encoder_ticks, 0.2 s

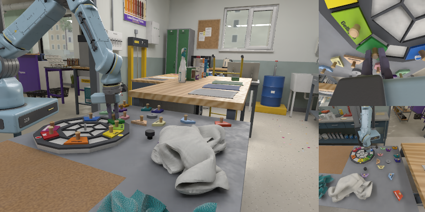R joints -3 43 -20 109 28 37 38, 556 -88 53, 9 8 -99, -100 4 -8, 14. Torso joints 531. Base. Camera 734 -825 268, -2 97 -23, 100 3 3
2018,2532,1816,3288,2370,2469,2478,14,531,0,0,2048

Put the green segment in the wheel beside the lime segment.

2018,2533,1818,3290,2373,2465,2478,10,531,0,0,2048
